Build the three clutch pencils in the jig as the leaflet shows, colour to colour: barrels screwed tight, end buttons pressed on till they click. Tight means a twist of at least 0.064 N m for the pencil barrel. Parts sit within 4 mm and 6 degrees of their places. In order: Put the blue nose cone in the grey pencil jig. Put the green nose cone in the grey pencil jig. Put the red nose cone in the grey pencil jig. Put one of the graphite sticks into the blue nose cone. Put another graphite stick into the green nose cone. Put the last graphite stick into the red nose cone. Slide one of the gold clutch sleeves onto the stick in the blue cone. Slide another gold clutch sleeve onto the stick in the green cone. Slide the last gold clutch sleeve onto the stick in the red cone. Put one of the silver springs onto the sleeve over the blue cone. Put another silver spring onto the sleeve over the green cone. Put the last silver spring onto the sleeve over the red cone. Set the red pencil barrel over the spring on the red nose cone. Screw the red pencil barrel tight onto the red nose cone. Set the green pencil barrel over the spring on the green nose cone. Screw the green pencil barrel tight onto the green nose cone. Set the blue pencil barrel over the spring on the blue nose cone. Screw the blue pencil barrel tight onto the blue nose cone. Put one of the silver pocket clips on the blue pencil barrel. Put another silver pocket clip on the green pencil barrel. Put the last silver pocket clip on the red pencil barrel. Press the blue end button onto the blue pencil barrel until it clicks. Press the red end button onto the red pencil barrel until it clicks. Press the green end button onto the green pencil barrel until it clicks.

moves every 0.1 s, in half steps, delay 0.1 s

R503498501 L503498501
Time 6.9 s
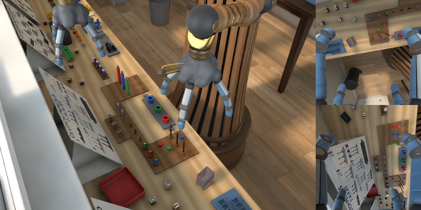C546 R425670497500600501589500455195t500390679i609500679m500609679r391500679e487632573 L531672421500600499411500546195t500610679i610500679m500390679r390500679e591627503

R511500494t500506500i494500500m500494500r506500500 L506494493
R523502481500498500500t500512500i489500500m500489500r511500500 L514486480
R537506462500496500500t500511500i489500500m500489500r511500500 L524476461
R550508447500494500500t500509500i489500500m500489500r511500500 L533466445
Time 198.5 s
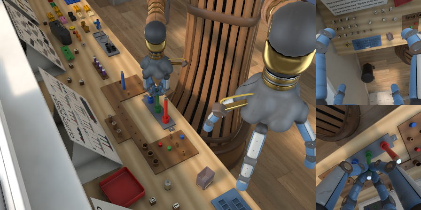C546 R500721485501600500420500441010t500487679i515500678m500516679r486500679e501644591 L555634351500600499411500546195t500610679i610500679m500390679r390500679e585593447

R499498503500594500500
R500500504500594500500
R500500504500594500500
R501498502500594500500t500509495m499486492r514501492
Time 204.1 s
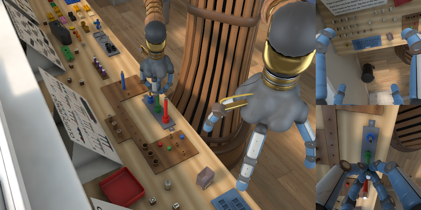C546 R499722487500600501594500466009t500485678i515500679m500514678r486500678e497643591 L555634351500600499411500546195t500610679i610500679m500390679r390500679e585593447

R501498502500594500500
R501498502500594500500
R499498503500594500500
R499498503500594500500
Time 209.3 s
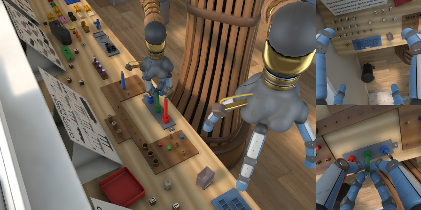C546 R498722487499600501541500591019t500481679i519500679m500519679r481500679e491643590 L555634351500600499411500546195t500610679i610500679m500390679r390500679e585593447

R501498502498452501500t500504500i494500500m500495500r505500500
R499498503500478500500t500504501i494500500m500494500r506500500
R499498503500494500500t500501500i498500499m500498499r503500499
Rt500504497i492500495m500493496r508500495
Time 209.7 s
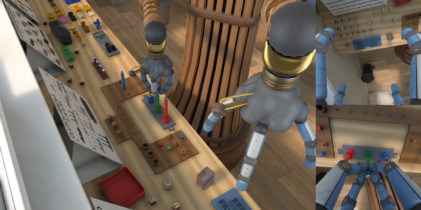C546 R498721486499600500519500598012t500484680i515500681m500515680r484500681e490643590 L555634351500600499411500546195t500610679i610500679m500390679r390500679e585593447

Rt500508494i487500491m500488492r514500491
Rt500510494i484500490m500485491r516500490
hold
Rm500487492
R501498504500514500500
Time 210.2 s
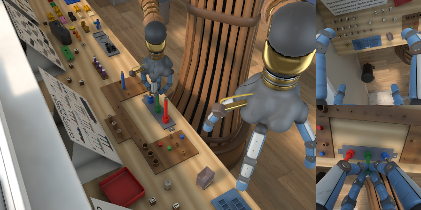C546 R498722486499600500519500598010t500485678i514500679m500514678r485500679e490643590 L555634351500600499411500546195t500610679i610500679m500390679r390500679e585593447

R501500504500552500500
R501500502500584500500e520504497
R499498503500596500500
R499498503500598500500
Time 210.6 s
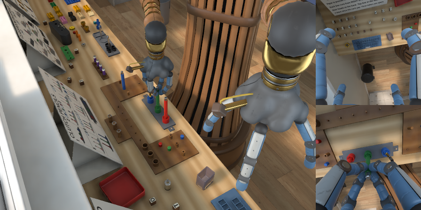C546 R498722487499600500560500580010t500485678i514500679m500514678r485500679e492643591 L555634351500600499411500546195t500610679i610500679m500390679r390500679e585594447

R499498503500598500500
R501498502500596500500
R501500502500594500500
R501500502500592500500
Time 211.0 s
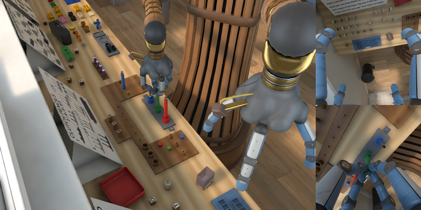C546 R499722487500600501596500526010t500485678i514500679m500514678r485500679e495644591 L555634351500600499411500546195t500610679i610500679m500390679r390500679e585594447

R501500502500594500500
R499498503500594500500
R499498503500594500500e510500492
R501498502500594500500
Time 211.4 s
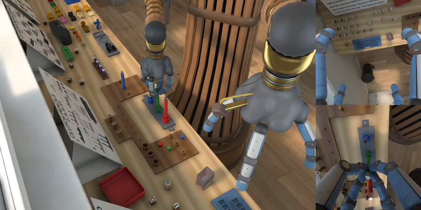C546 R500722488500600501590500456010t500485678i514500679m500514678r485500679e497644591 L555634351500600499411500546195t500610679i610500679m500390679r390500679e585594447

R501498502500594500500
R499498503500594500500
R499498503500594500500
R499498503500594500500
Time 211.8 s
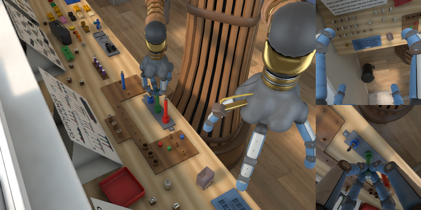C546 R500722487500600500538500407010t500485678i514500679m500514678r485500679e499644591 L555634351500600499411500546195t500610679i610500679m500390679r390500679e585593447

R501498502500594500500
R501498502500594500500m499487493r515498492
R501498502499594498500e502500493
R499500503499592498500
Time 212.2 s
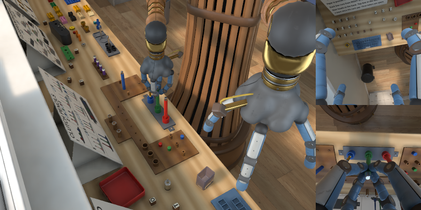C546 R500722486501600500458500409010t500485678i514500679m500514678r485500679e500644591 L555634351500600499411500546195t500610679i610500679m500390679r390500679e585593447

R500500504500592500500
R500500504500594500500
R501498502500594500500
R501498502500594500500
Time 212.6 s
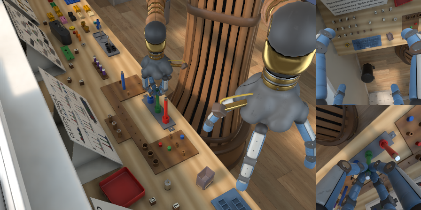C546 R500722485501600499413500451010t500485678i514500679m500514678r485500679e501644591 L555634351500600499411500546195t500610679i610500679m500390679r390500679e585593447

R499498503500594500500
R499498503500594500500
R501500502500594500500t500508495i488500493m499490494r513499492
R501500502500594500500t500503498i495500497m500496498r506500497
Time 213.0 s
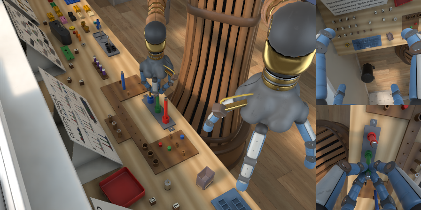C546 R499722485500600499405500530010t500485678i514500679m500514678r485500679e502644591 L555634351500600499411500546195t500610679i610500679m500390679r390500679e585593447

R499498503500594500500t500499500i501500500m500501500r499500500
R499498503500582500500t500499500i501500500m500501500
R499500503500562500500t500498500i501500500m500502500r498500500
R501500502500518500500t500498500i502500500m500502500r498499500
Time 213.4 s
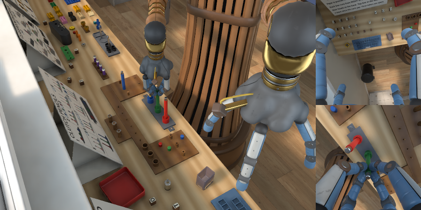C546 R498722485500600499443500582013t500483678i516500679m501516679r483500679e503644591 L555634351500600499411500546195t500610679i610500679m500390679r390500679e585593447

R501500502498458501500t500498500e493500494
R501500502498418501500t500499500
R501500502500406500500i503500500m499502500r498500500
R499498503500406500500
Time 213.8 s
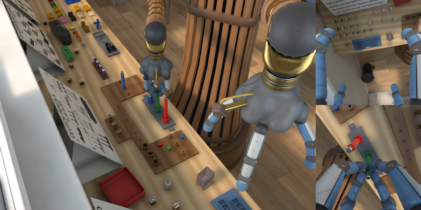C546 R499722485500600499423500564017t500481678i517500679m501517679r482499679e502644591 L555634351500600499411500546195t500610679i610500679m500390679r390500679e585593447

R501498502500406500500m500502500
R499498503500406500500
R499498503500406500500m500501500
R501498502500406500500
